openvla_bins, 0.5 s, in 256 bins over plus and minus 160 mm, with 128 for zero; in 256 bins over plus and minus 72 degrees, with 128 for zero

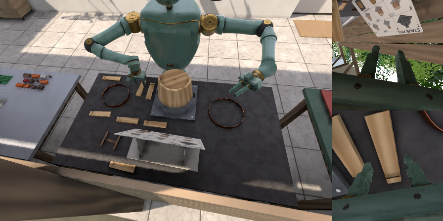R -194 -197 1182, 6 52 85, -97 -18 18, 56. L 352 -93 823, -82 57 1, 35 51 -79, 30. Base. Camera 943, -6 -52 -85

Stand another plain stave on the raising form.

128 133 133 127 128 128 129 128 128 128 128 128 128 69 128 128 128
